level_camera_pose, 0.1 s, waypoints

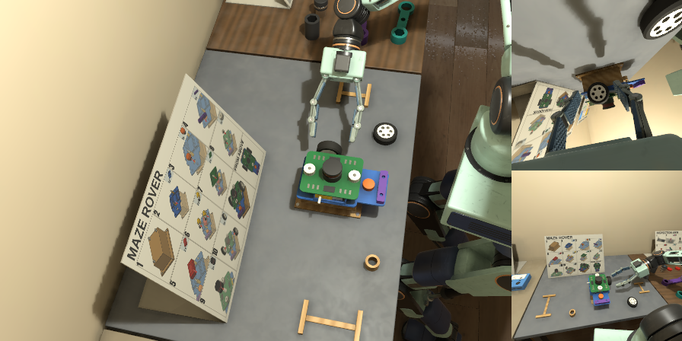R 89 1059 745, -19 50 -84, 97 0 -22, 76. Base. Camera 1140, -7 85 52, 100 8 0
R522765436481550416597500478076 B500500500

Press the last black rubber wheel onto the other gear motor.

R522765436480551416597501478076 B501500500
